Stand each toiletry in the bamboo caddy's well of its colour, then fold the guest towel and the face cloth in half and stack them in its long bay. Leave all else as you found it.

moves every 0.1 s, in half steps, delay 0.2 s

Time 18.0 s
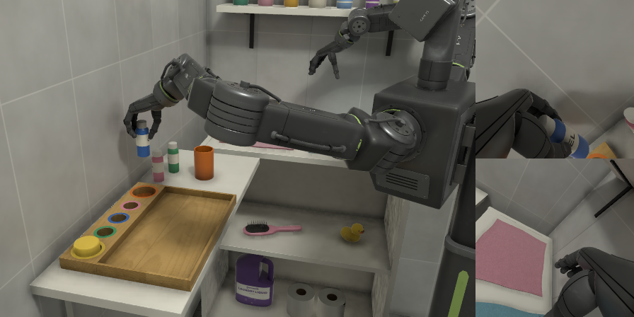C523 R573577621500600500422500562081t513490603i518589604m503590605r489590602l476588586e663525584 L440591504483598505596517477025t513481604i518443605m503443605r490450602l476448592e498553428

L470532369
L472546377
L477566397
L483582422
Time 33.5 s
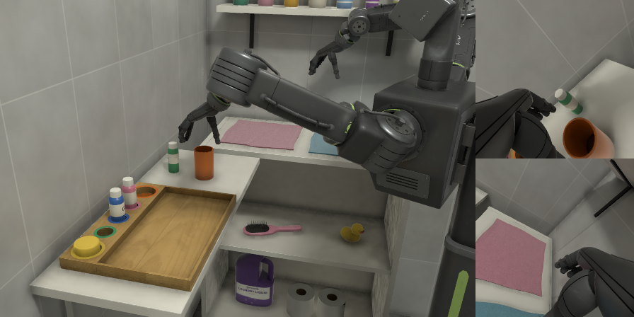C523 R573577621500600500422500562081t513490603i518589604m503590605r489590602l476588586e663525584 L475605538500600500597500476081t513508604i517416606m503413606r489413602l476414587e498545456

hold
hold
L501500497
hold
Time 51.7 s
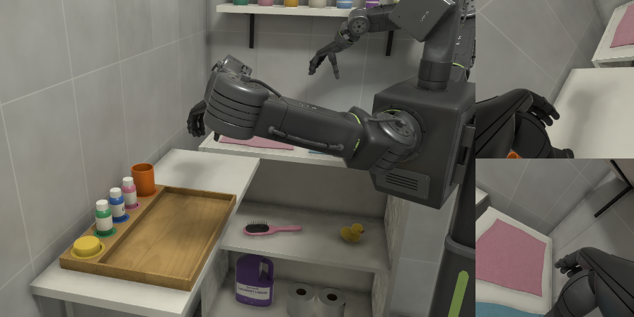C523 R573577621500600500422500562081t513490603i518589604m503590605r489590602l476588586e663525584 L482597526500600499571500430043t512488604i518433606m503433605r489432602l476430592e498551433

L584500604502520499500e507480608
L584500604502520499500
L584498604502518499500
L585498603503518501500
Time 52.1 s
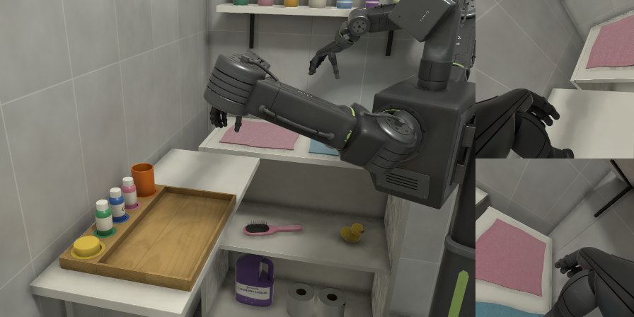C523 R573577621500600500422500562081t513490603i518589604m503590605r489590602l476588586e663525584 L496597544500600499563499423043t512488604i518433606m503433605r489432602l476430592e497546451

L584498604503518501500e531496610
L583498602503520501500e537500608
L581498603502518499500e544502604
L580498597502518499500e546508599
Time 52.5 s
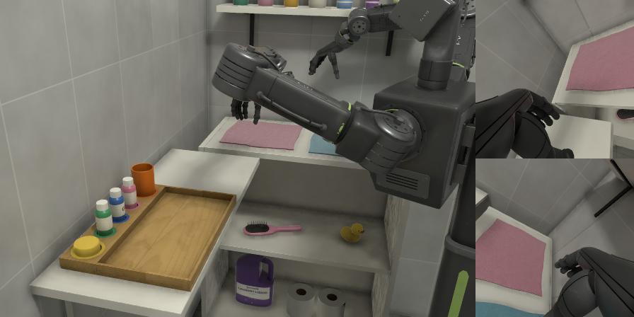C523 R573577621500600500422500562081t513490603i518589604m503590605r489590602l476588586e663525584 L510597563500600499555499416043t512488604i518433606m503433605r489432602l476430592e501545471

L573498589503516501500e547510589
L556496569503514501500e540510570
L539498549503510501500
L520498525
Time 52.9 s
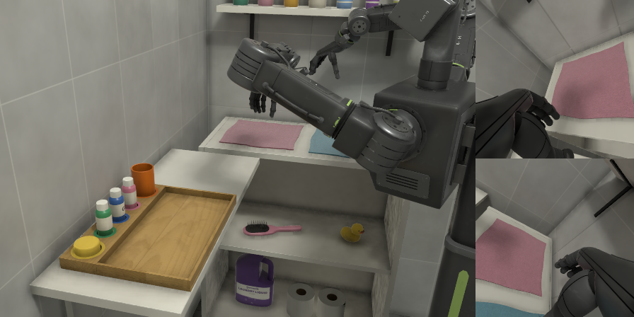C523 R573577621500600500422500562081t513490603i518589604m503590605r489590602l476588586e663525584 L524597580500600499545499411043t512488604i518433606m503433605r489432602l476430592e509545488

hold
hold
hold
hold
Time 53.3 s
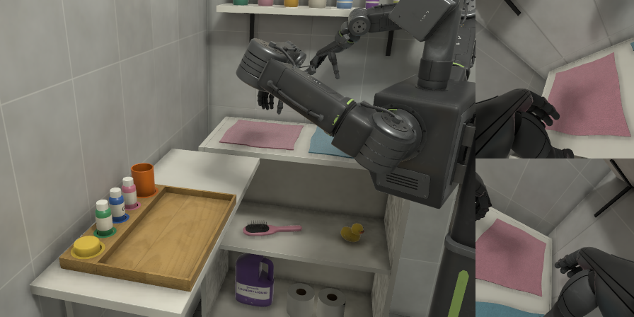C523 R573577621500600500422500562081t513490603i518589604m503590605r489590602l476588586e663525584 L529597587500600500541500409043t512488604i518433606m503433605r489432602l476430592e512546494

hold
hold
L497498495
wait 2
L500500496
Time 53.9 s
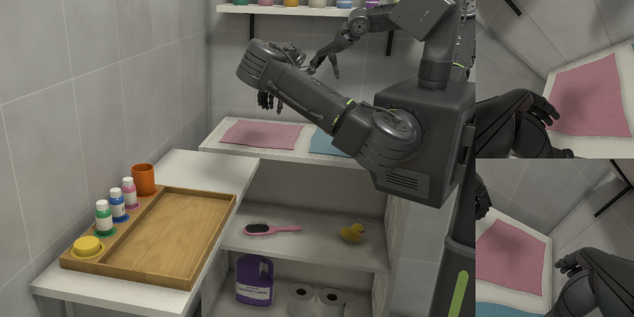C523 R573577621500600500422500562081t513490603i518589604m503590605r489590602l476588586e663525584 L529597587500600500541500409043t512488604i518433606m503433605r489432602l476430592e512546494

hold
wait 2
B500503494
L501498497 B501509483
B502516469
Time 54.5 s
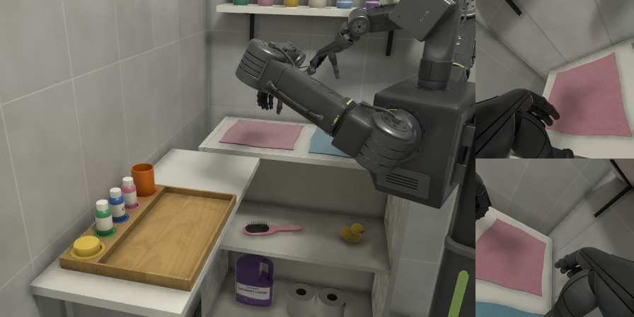C523 R573577621500600500422500562081t513490603i518589604m503590605r489590602l476588586e663525584 L529597587500600500541500409043t512488604i518433606m503433605r489432602l476430592e512546494

B504522457
B505528446
B506533437
B506536430
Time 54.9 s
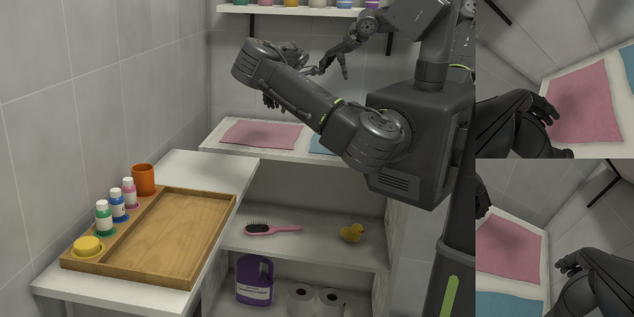C523 R582577619500600500428500570081t513490603i518589604m503590605r489590602l476588586e667525576 L534597590500600500532500405043t512488604i518433606m503433605r489432602l476430592e509546498

B507539425
B508541421
B508541420
B508540421
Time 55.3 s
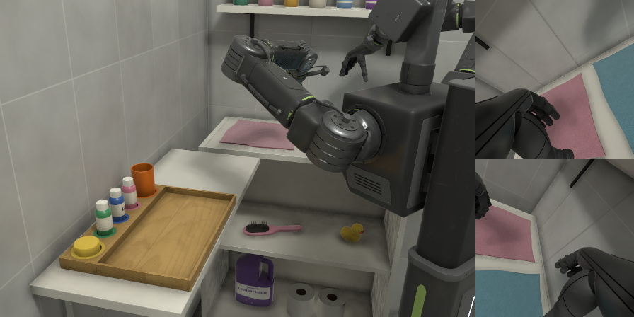C523 R599577614500600500444500583081t513490603i518589604m503590605r489590602l476588586e673525555 L546597594500600500512500401043t512488604i518433606m503433605r489432602l476430592e503546509

B507539425
B506536430
B506532438
B505527447
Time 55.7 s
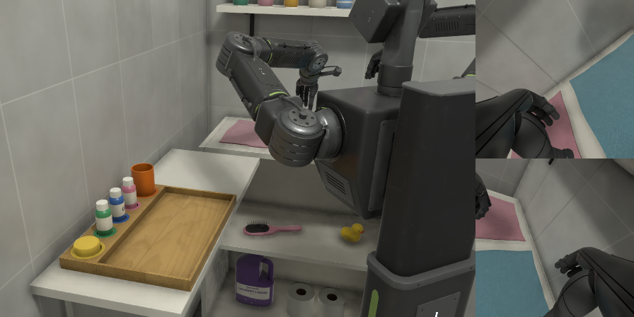C523 R615577604500600500464500593081t513490603i518589604m503590605r489590602l476588586e675525529 L560597597500600500490500401043t512488604i518433606m503433605r489432602l476430592e499546523

B503522458
B502515470
B501509483
hold
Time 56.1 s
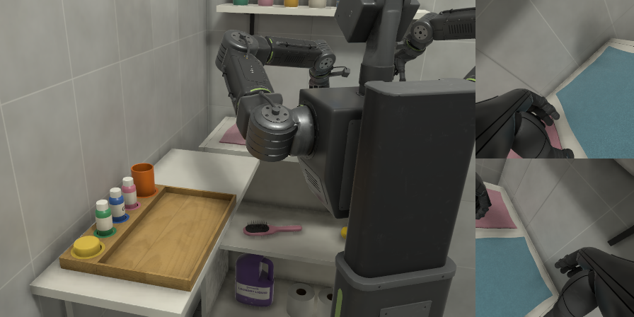C523 R625577595500600500478500597081t513490603i518589604m503590605r489590602l476588586e673525512 L569597596500600500475500403043t512488604i518433606m503433605r489432602l476430592e498546533

hold
hold
B500500500
R504498495500502500500
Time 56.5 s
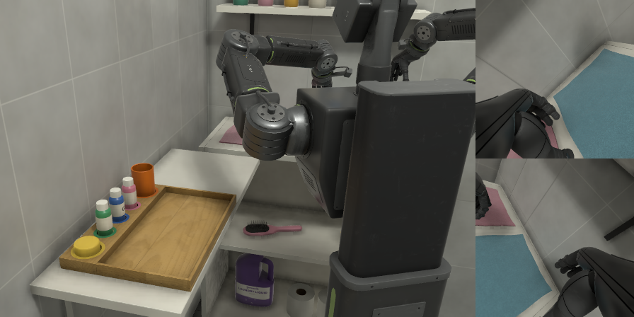C523 R626577594500600500480500598081t513490603i518589604m503590605r489590602l476588586e672525508 L570597596500600500474500404043t512488604i518433606m503433605r489432602l476430592e498546535

R515498493501506502500
R530498489500512504500
R546498486501516506500
R559502481500520507500
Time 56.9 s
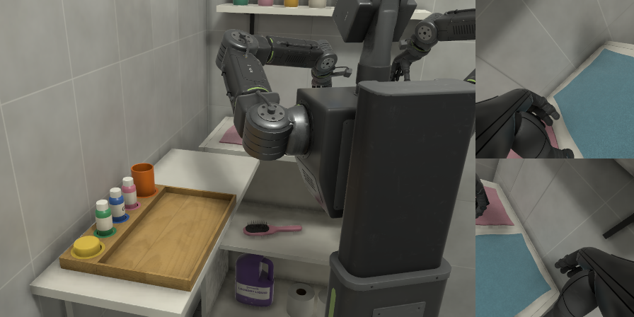C523 R628577594499600500481500598081t513490603i518589604m503590605r489590602l476588586e672525508 L570597596500600500474500404043t512488604i518433606m503433605r489432602l476430592e498546535

R569506475499524510500
R573512470498528513500
R575520466498530515500
R572532464495532519500e540556455
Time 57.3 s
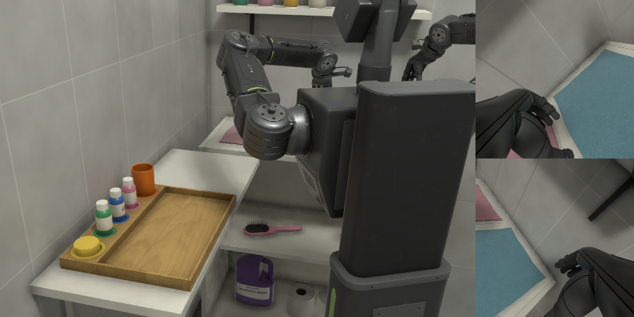C523 R638577591493600500494499600081t513490603i518589604m503590605r489590602l476588586e677529502 L570597596500600500474500404043t512488604i518433606m503433605r489432602l476430592e498546535

R564542463493532523500e543570460
R550554463491530524500e544582469
R531564467489526525500e540588478
R508570472488520526500e536596490
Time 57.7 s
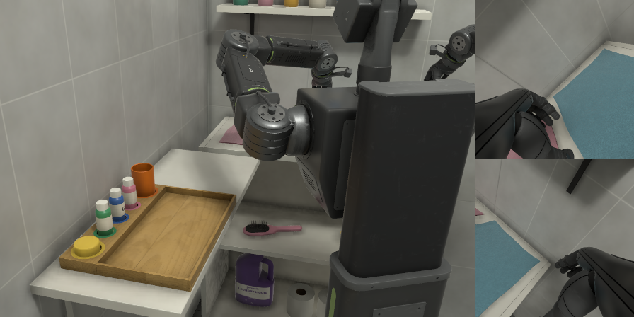C523 R650583585481598500512503599081t513490603i518589604m503590605r489590602l476588586e685538493 L570597596500600500474500404043t512488604i518433606m503433605r489432602l476430592e498546535

R485574479486516527500e530602507
R463572485485510525500e524600521
R441566491486504523500e515594540
R424558497487498517500e509586553
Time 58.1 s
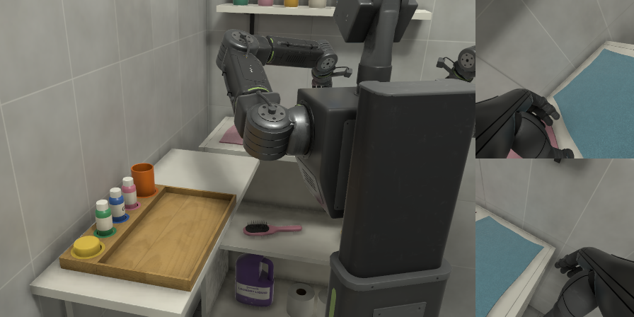C523 R651595581465593496523512597081t513490603i518589604m503590605r489590602l476588586e691554490 L570597596500600500474500404043t512488604i518433606m503433605r489432602l476430592e498546535

R408546502488494512500e503572566
R402536503489492504500e494552579
R399524503492490498500
R405514501495488491500
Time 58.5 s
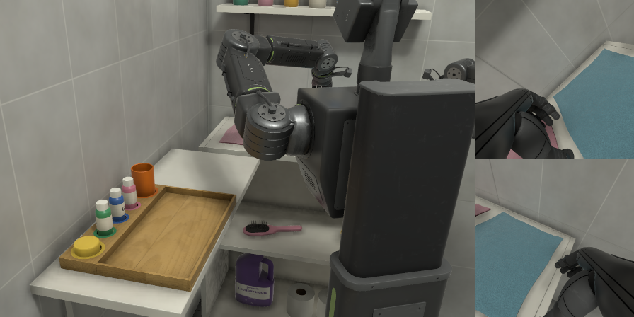C523 R638605581455589489520522595081t513490603i518589604m503590605r489590602l476588586e693569497 L570597596500600500474500404043t512488604i518433606m503433605r489432602l476430592e498546535

R414504501499488487500e478500579 Le503502501
R427496500500490481500e476482573 Le501502502
R439490499504494476500e472464566
R454486497508496472500e471452557
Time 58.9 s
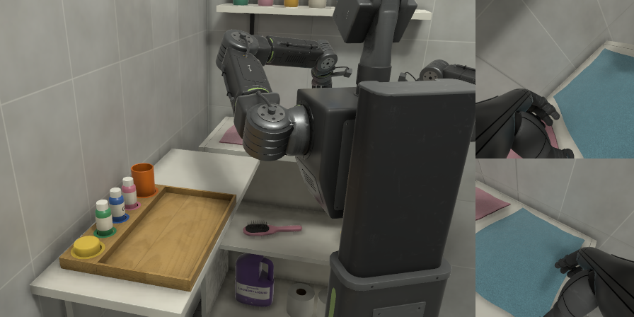C523 R622608581461590483515525596081t513490603i518589604m503590605r489590602l476588586e690574511 L570597596500600500474500404043t512488604i518433606m503433605r489432602l476430592e498546535

R469482500510500470500e476444542
R484478500510502470500e476438533
R497476502513506471500e478438522
R505476501512506474500e480444514
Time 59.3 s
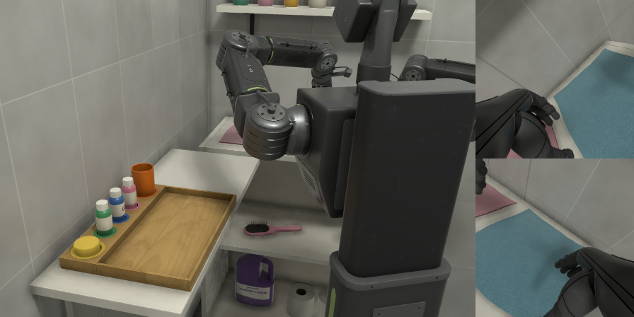C523 R615606581476596487517518597081t513490603i518589604m503590605r489590602l476588586e686567521 L570597596500600500474500404043t512488604i518433606m503433605r489432602l476430592e498546535

R513476502513508476500e484450508
R514478501510508478500e486454504
R514480501510508482500e487460501
R512482500508506486500e488468500
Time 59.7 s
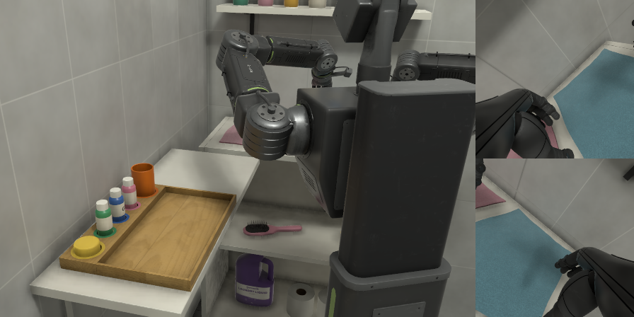C523 R617602582491599495523507597081t513490603i518589604m503590605r489590602l476588586e682557524 L570597596500600500474500404043t512488604i518433606m503433605r489432602l476430592e498546535

R509486499507504489500e493478500
R506490499e495482499
R502494499502502496500e497492502
Re498496501
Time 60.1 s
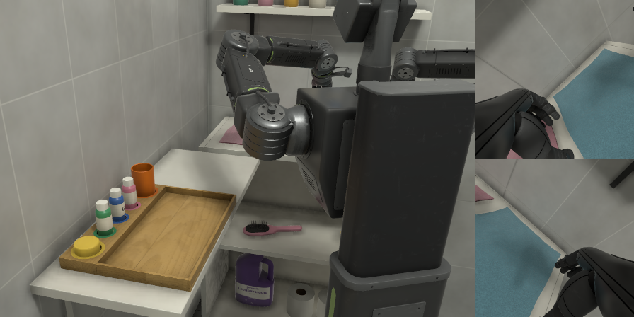C523 R620600583499600499527501596081t513490603i518589604m503590605r489590602l476588586e681551523 L570597596500600500474500404043t512488604i518433606m503433605r489432602l476430592e498546535

hold
hold
hold
hold
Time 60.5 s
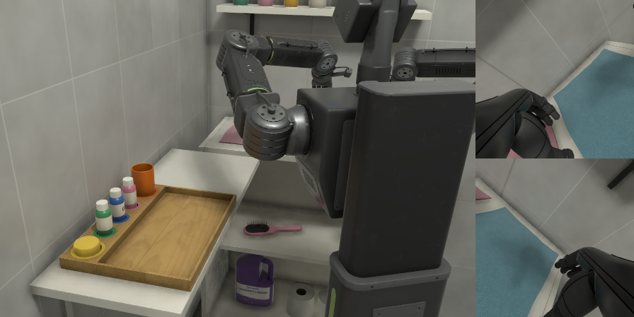C523 R620599583500600500527500596081t513490603i518589604m503590605r489590602l476588586e680550523 L570597596500600500474500404043t512488604i518433606m503433605r489432602l476430592e498546535

hold
R497498495
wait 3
R500506504t500501500i500499500m500499500r500499500l500499500 L501508506t500499500i500501500m500501500r500501500
R504516514t500506501i500494501m500493500r500493500l500495503 L504518514t500495500i500503500r500502500l500502500
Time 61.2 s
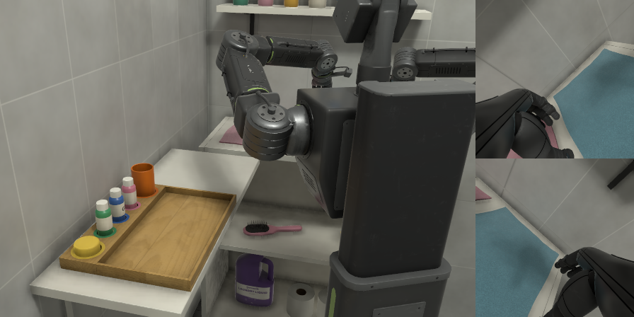C523 R620599582500600500527500596081t513490603i518589604m503590605r489590602l476588586e680550523 L570597596500600500474500404043t512488604i518433606m503433605r489432602l476430592e498546535

R508528525t500511501i500489501m500488500r500488500l500492504 L507532526t500499500i500501500l500501500
R512536535t500515501i500486501m500488500r500488500 L509540534l500501500
R512540539t500513500i500488500m500488500r500488500l501492503 L510546540
R512542539t500512500i500489500m500488500r500488500l501492502 L510548540
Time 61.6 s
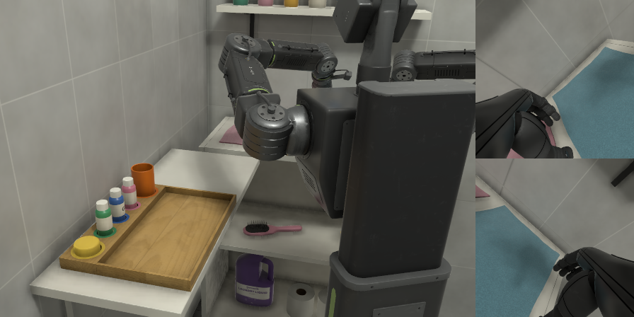C523 R621603586500600500527500596070t513498604i518580605m503581605r490581602l476582589e680551524 L571601599500600500474500404039t513486604i518435606m503434605r489434602l476432592e500549536

R514542538t500505500i500499500m500498500r500494500l500492502 L510546540
R514542538t501517498i500492499m500495499r500495500l500492501e494518520 L510546540
R514542538t500503500i500496500m500496500l500495500e496526521 L510546540e534556514
R511544538t500511498i500493499m500495499e495532522 L509548539e534566517
